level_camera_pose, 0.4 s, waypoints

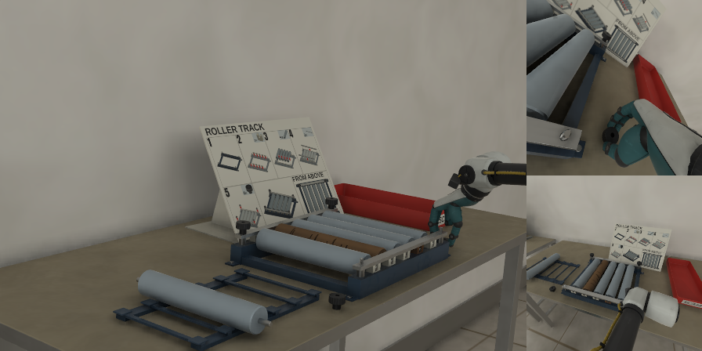R 469 506 1877, 0 100 0, -58 0 82, 22, tips 17 27 124, 24 64 125, 7 65 125, -10 43 56, -22 42 51. Base. Camera 532, 1 19 98, 100 -5 0
R617627719500600500442500582022t500500500i500500500m500500500r500500500l500500500 B500500500

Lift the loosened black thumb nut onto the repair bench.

R617626719500600500442500582030t500495500i500505500m500505500r500499500
